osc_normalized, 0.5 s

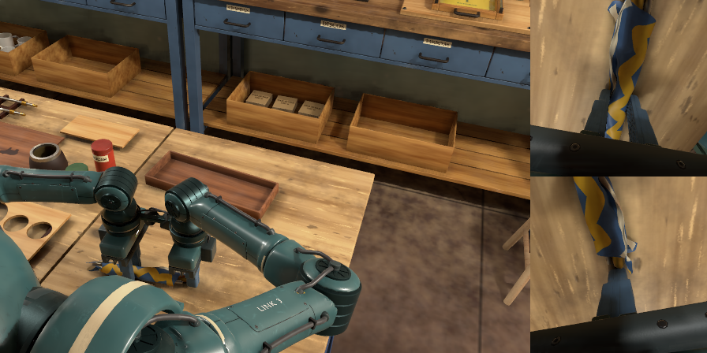R 435 -95 15, -1 0 -100, 99 13 0, 0. L 417 28 15, 0 0 -100, -99 -13 0, 23. Base. Camera -148 -415 816, 74 23 -63, 33 -94 4

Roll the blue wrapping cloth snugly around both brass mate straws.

[-0.005, 0.032, -0.002, 0.000, 0.000, 0.000, 0.94, 0.000, 0.000, 0.000, 0.000, 0.000, 0.000, 0.62, 0.000, 0.000, 0.000]
